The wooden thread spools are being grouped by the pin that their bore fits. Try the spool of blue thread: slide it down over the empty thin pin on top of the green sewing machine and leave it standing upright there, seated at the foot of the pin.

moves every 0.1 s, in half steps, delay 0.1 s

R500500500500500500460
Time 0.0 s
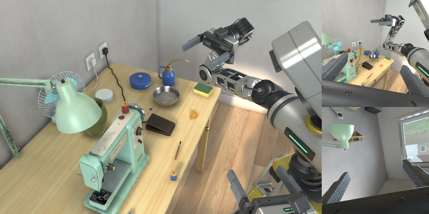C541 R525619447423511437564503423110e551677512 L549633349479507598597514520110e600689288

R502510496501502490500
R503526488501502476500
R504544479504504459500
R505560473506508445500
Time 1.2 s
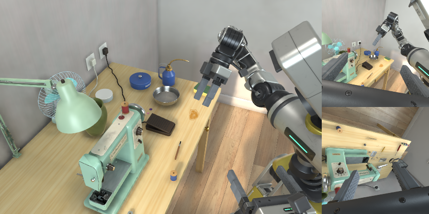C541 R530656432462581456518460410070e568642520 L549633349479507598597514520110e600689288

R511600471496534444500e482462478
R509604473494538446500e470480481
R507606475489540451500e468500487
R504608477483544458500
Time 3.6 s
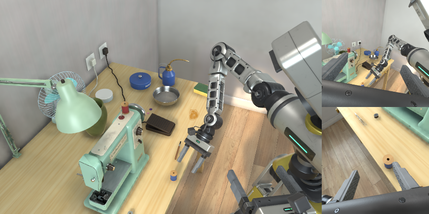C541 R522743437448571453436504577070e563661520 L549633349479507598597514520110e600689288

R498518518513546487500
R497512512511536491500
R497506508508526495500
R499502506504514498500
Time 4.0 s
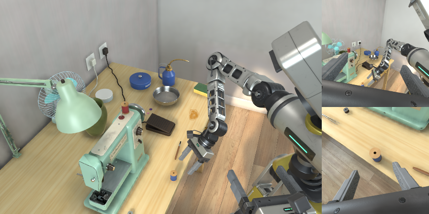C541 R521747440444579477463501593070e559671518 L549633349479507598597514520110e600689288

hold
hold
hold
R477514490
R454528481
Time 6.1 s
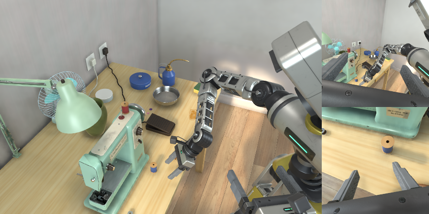C541 R504752440440580494490500600070e553686510 L549633349479507598597514520110e600689288

R487486513500534500500
R489486511502532500500
R491488509502530500500
R493490507500528500500
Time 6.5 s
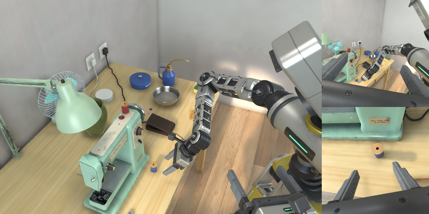C541 R502749443441580509515500599070e550689507 L549633349479507598597514520110e600689288

R497494506500524500500
R496494504500516500500
R494494503500508500500
R496496500
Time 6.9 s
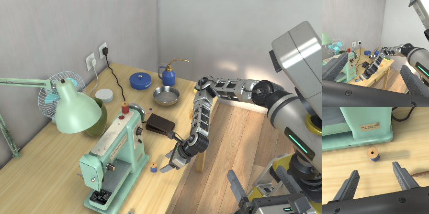C541 R500747444443580519532500595070e548692503 L549633349479507598597514520110e600689288

hold
hold
R479516506
R457530513
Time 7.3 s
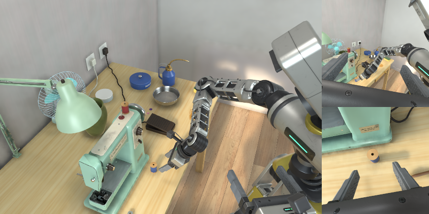C541 R500746444443580520533500594070e547692503 L549633349479507598597514520110e600689288

R449536515
R453532515
R463524512
R477516507
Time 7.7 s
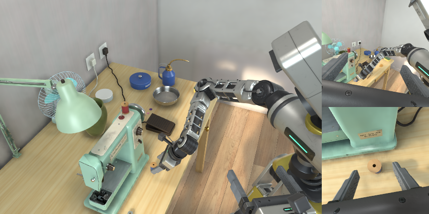C541 R490753447443580520533500594070e547693502 L549633349479507598597514520110e600689288

R488506503
hold
R500500500
hold
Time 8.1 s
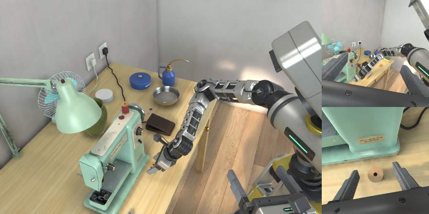C541 R487755448443580520533500595070e547694501 L549633349479507598597514520110e600689288

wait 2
R500500500500500500460
R500500500500500500460
R500500500500500500460
R500500500500500500470
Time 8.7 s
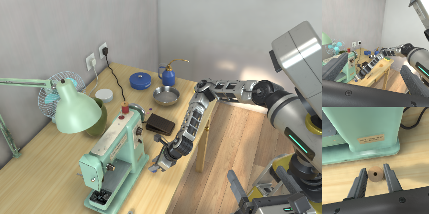C541 R487755448443580520533500595030e547694501 L549633349479507598597514520110e600689288

hold
hold
R500492500
R500480500
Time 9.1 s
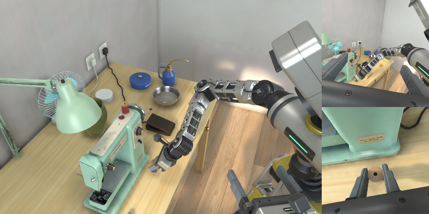C541 R487755448443580520533500595029e547694501 L549633349479507598597514520110e600689288

R500458498500498500500
R501436494500496500500
R505416489500490500500
R506402485500482500500
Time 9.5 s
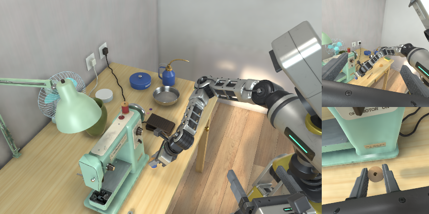C541 R487745447443580518530500595029e546691503 L549633349479507598597514519110e600689288

R506396485500476500500e496448519
R506396483500474500500
R506396483500472500500
R504396485502472500500
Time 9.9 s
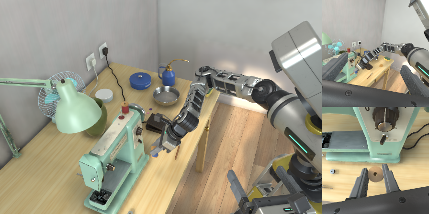C541 R489722444440580507513500599029e546681507 L549633349479507598597514519110e600689288

R499394490500472500500
R493394495500470500500
R486398501500470500500
R477400509500468500500
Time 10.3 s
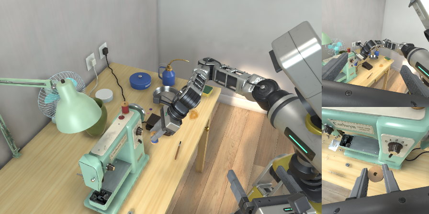C541 R488700442440580495491500600029e547672510 L549633349479507598597514519110e600689288

R465404516500468500500
R452412525500468500500
R443422530500468500500
R435430533500466500500
